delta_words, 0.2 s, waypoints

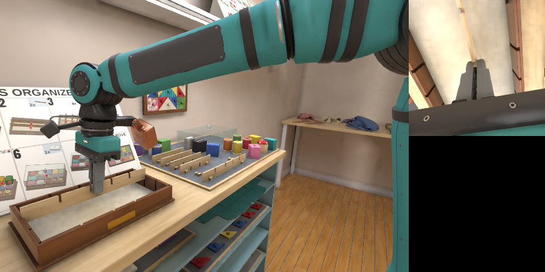R -234 230 448, -6 100 -6, -79 -1 62, 3. Camera 1136, 1 22 97, 100 -4 0

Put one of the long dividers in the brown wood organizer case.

R left 1 down 2 tipaway 1 tipright 1 close 3
